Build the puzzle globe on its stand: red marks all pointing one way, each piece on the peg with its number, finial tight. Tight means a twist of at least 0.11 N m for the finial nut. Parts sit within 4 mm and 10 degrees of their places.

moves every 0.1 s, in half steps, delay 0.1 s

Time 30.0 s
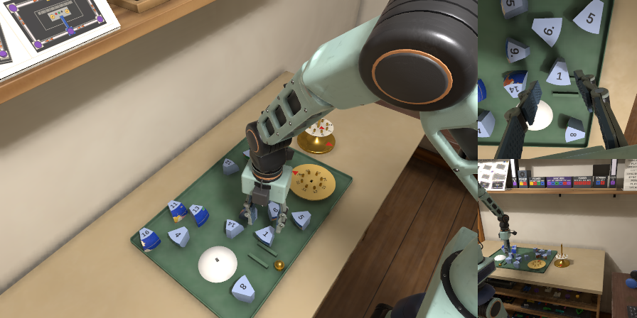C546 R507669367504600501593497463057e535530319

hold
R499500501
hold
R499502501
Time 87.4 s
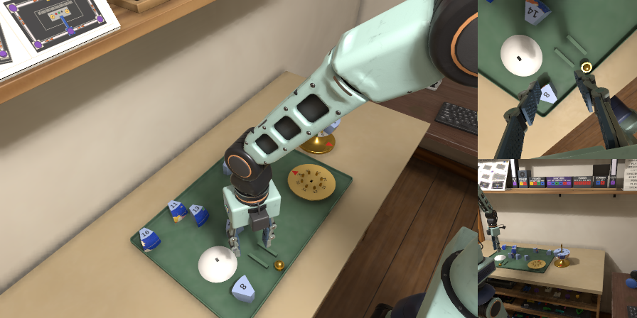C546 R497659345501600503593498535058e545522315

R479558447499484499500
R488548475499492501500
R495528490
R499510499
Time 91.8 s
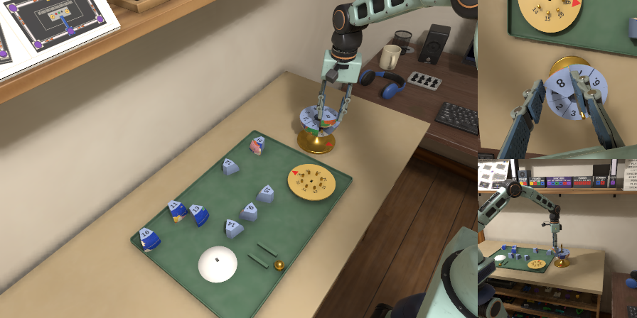C546 R559649450497600498403498523044e586539377

hold
hold
R500512497499502499500
R498522496
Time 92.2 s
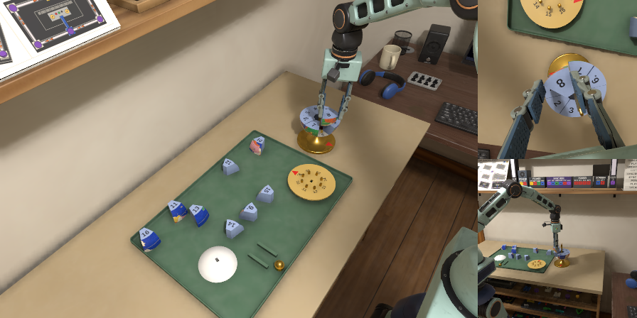C546 R559649450497600499402498521044e586539377

R499530501500502500500
R499530507
R499526507
R499520507
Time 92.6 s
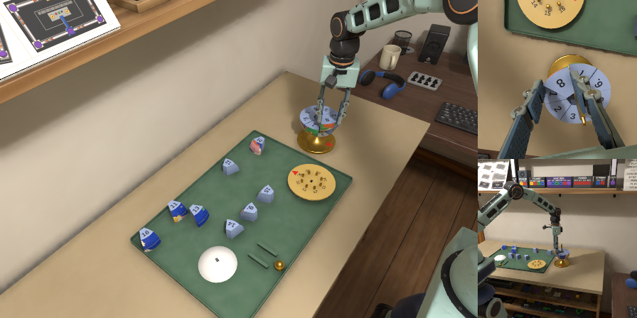C546 R559655451498600498403498523044e585542380

R499512504
hold
hold
hold
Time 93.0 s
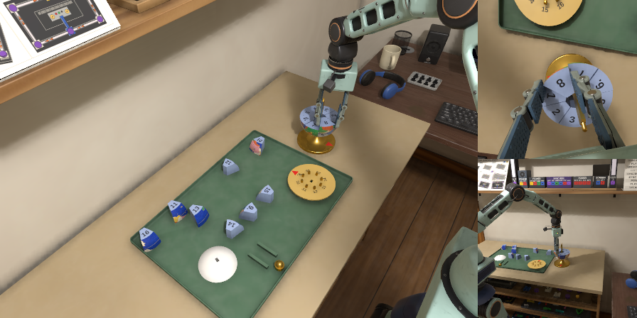C546 R558658452498600498403498523044e585544381

R499502501
R499504501499502501500
R499508501
R500510500
R499510499
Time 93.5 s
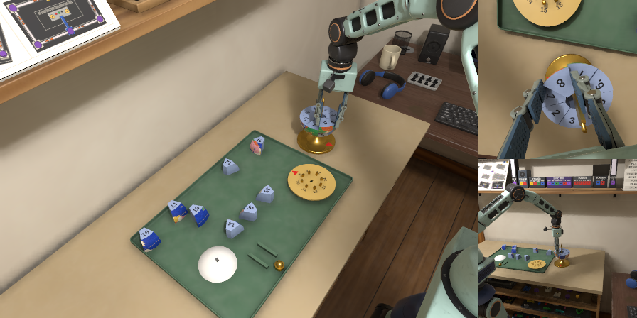C546 R558659452497600498403498524044e585545382

R500510497
hold
hold
R499504499
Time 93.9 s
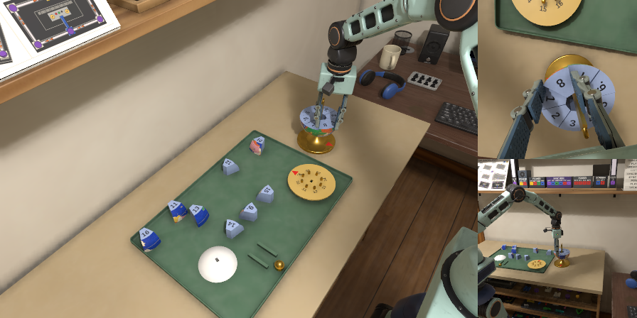C546 R558660452497600498403498524044e585545382

hold
R499506499
R499506499497498500515
R499506499497498500510
hold
R500504500500500500500
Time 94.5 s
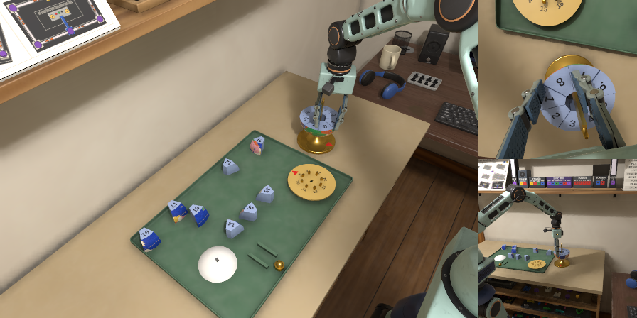C546 R558660452497600498403498523053e585546382

R500502497500502500500
R497496489500510500500
R491490478500520500500
R482488455500542500500e474466470
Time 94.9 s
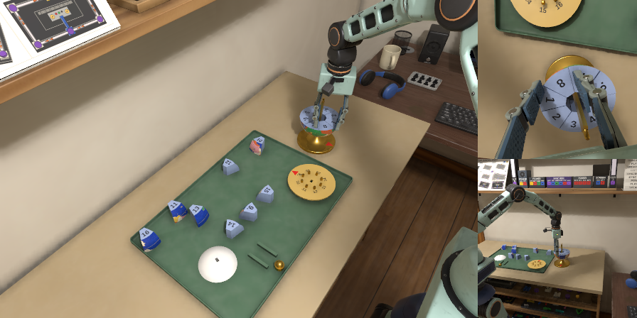C546 R558660451497600498404498526054e584544381

R475494433500564500500
R466496416500580500500
R465498409499586499528
R465510406499590499500
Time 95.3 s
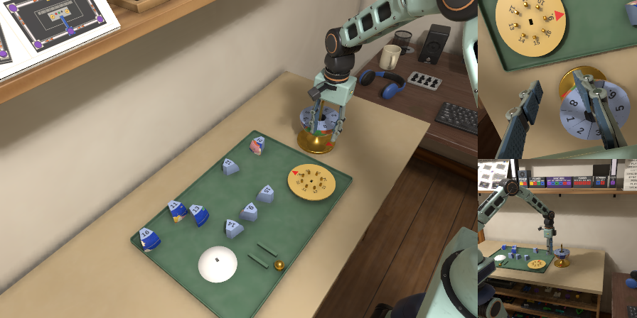C546 R552659438496600500424497564054e578536373

R468528412499586499500
R472554427499572499500
R480570448499552499500
R488564469499530499500
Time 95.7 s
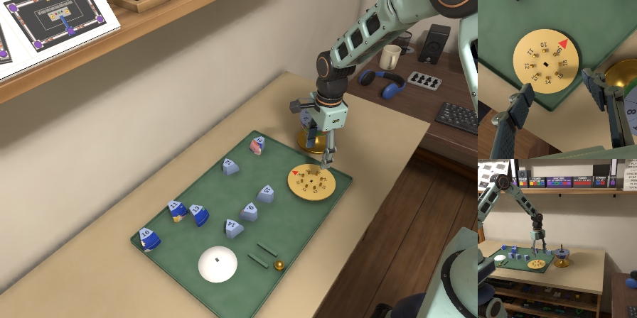C546 R545665420497600502475497597082e568531364

R497544486500512500500
R500520497
hold
hold
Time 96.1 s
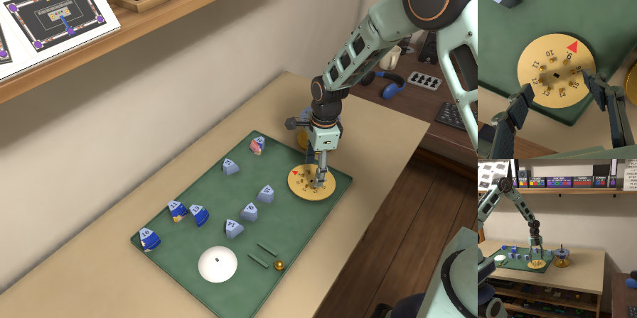C546 R544675416498600502489498599082e564535366

hold
R497508497
R497518494499500501500
R496528496
R499528499
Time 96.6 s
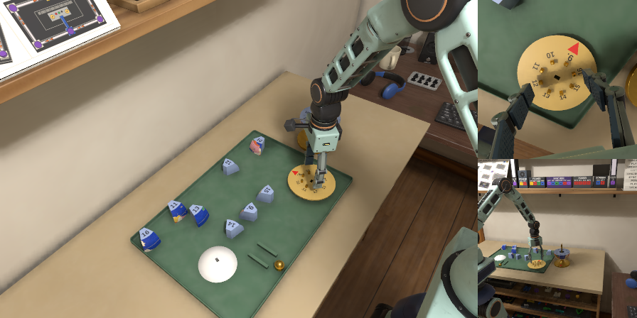C546 R544677416498600502489498599082e563536367

R499520501
R500510500500500500468
hold
hold
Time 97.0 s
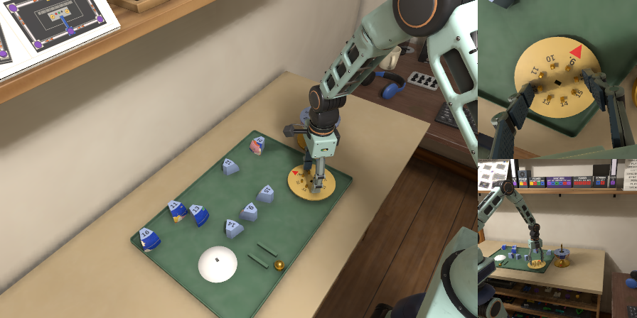C546 R543681415497600501489499599081e562539370

hold
hold
hold
R501498501500502500500
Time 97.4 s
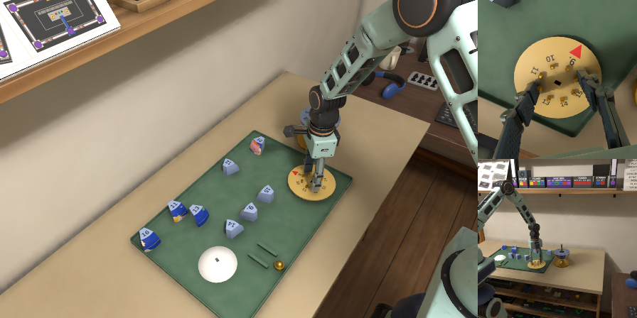C546 R543681415497600501489498599065e562539370

R503486503500510500500
R504472507500524500500
R506462514501544499500
R506456522501564499500
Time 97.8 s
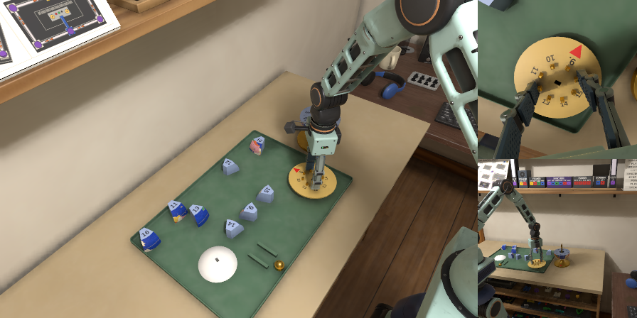C546 R544678416497600501498498600065e563537368

R508454527500578500500
R512456528500586500500e481492479
R514458526500588500500e478494479
R511458524500588500500
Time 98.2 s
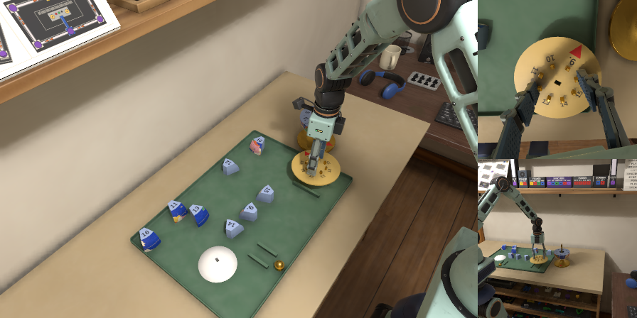C546 R547669422499600503551498586065e560534363

R511458527500588500500
R511458527500586500500
R509458528500586500500
R511458527499586499500
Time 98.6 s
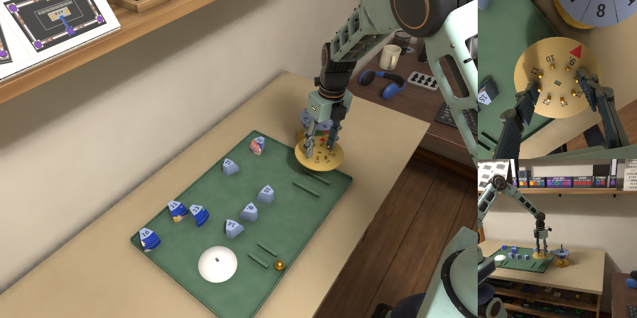C546 R550660427501600503593499536065e556533360

R512456528499588499500
R512456528501588499500
R514456526501588499500
R514458526500588500500
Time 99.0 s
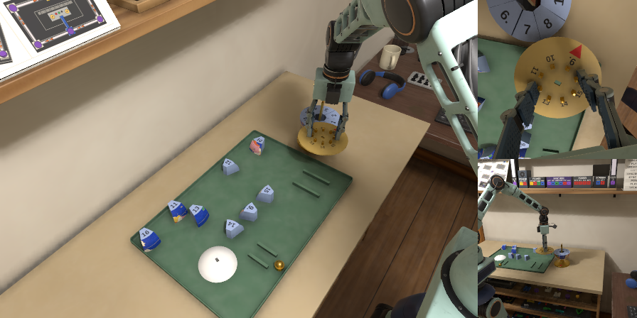C546 R553650433502600501596498471065e553534358

R512458528500588500500e482514499
R511460529500586500500e480516501
R508468527500582500500
R509482522500574500500
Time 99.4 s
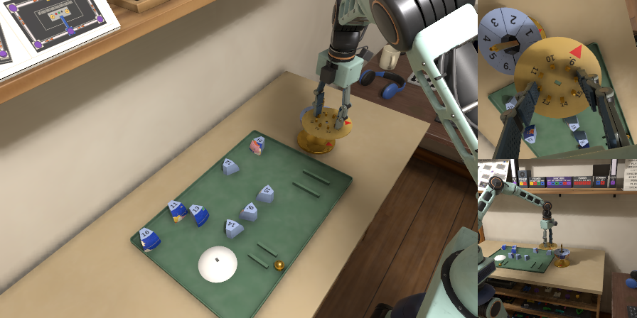C546 R555641438502600499558498418065e549537358

R508494518501554499500
R506498511501532499500
R503498506500516500500
R501498501500504500500
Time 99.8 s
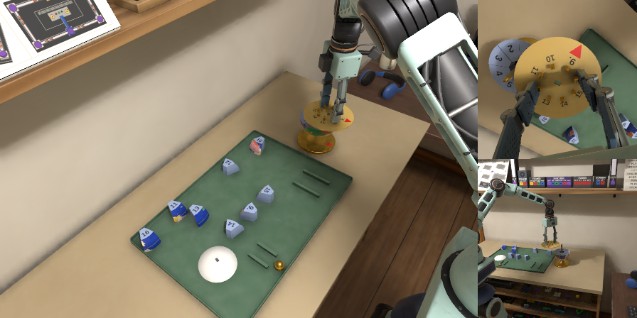C546 R557639442502600498519498402065e547540360

hold
hold
R501500520
R501502545
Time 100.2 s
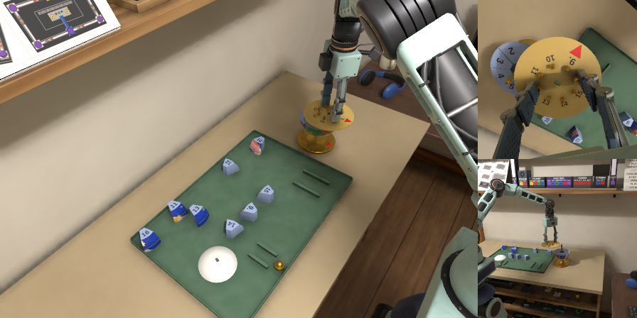C546 R557639442502600498518498402065e547540360

R501502572500502500500
R501502589
R501502581
R502500559
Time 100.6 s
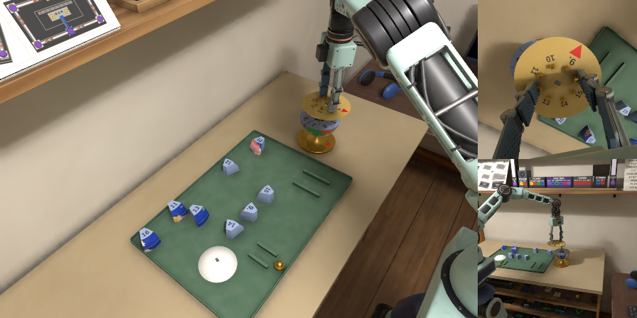C546 R557639456503600497517497401065e550550372

R501498531
hold
R500504500
R499506499
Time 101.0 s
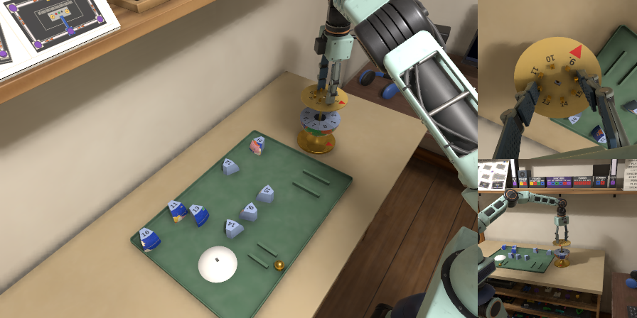C546 R558640464503600498517498401065e554556378

R500508500
R500508500
R500510500
R500510500
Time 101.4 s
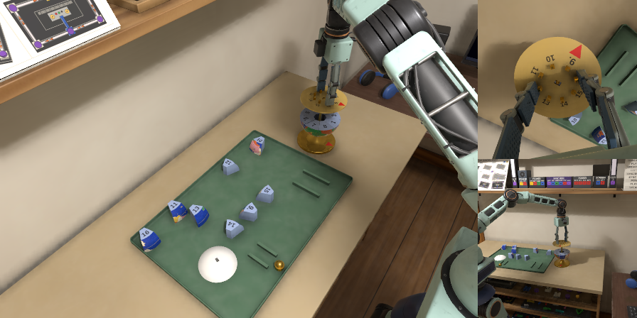C546 R557641464503600498517498401065e554556378

hold
R501502499
hold
hold
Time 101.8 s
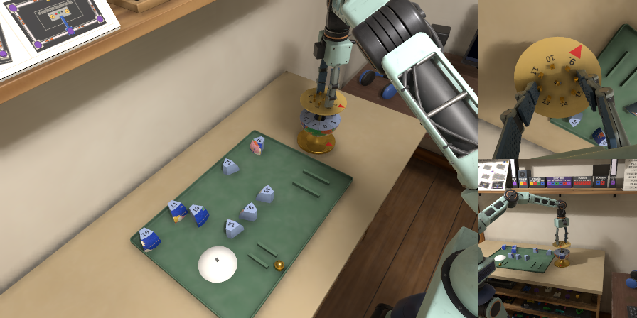C546 R558643464503600498517498401065e553557378

R499506501
R500516503
R501530501
R503542500
